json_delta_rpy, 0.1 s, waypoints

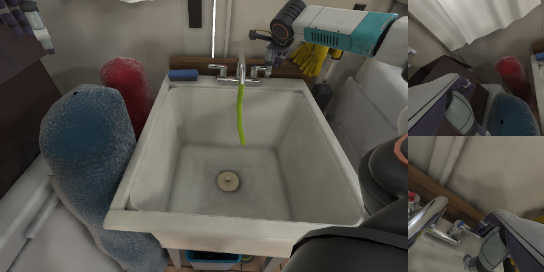R 477 -671 378, 1 -2 -100, 57 -82 3, 54, tips 15 14 122, 21 81 123, 4 83 123, -13 82 119, -28 83 106. L 584 -75 597, 0 0 -100, -100 0 0, 93, tips 15 10 122, 21 -103 119, 4 -105 123, -13 -106 119, -28 -102 98. Camera 119 -53 716, 53 -46 -71, -65 -76 0

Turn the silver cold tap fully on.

{"right": {"position": {"x": -15.6, "y": 16.2, "z": -0.1}, "rotation": {"roll": 0.1, "pitch": 0.2, "yaw": -0.7}, "grip": 0.57, "thumb": {"thumb_x": -0.1, "thumb_y": -0.1, "thumb_z": -0.1}, "index": {"index_x": 0.0, "index_y": -0.1, "index_z": 0.0}, "middle": {"middle_x": 0.2, "middle_y": -1.3, "middle_z": -0.2}, "ring": {"ring_x": 0.0, "ring_y": 0.2, "ring_z": 0.0}, "little": {"little_x": 0.3, "little_y": -0.7, "little_z": 0.1}}, "left": {"position": {"x": -0.3, "y": 0.1, "z": -0.1}}}
